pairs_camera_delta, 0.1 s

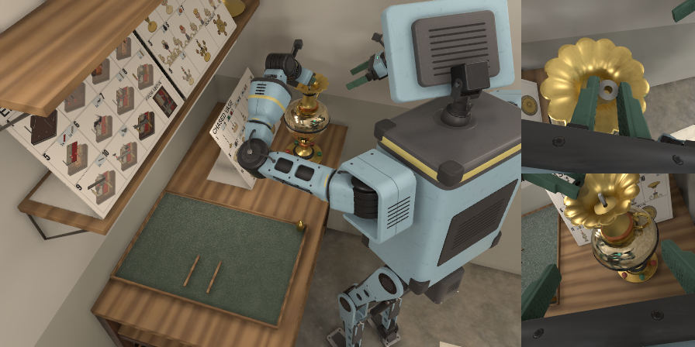R 316 -328 1465, -77 33 54, 28 -59 76, 110. L 168 -330 1475, 52 2 85, 74 49 -46, 21. Base. Camera 1274, -1 -67 -74

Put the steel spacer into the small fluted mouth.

R: position x=+0 y=+0 z=-1 rotation rx=+0.0 ry=-0.1 rz=+0.0 | L: position x=+5 y=-4 z=+17 rotation rx=+0.5 ry=+0.2 rz=+0.4 grip=-21 | base forward=+0 left=+0 turn_left=+0.0
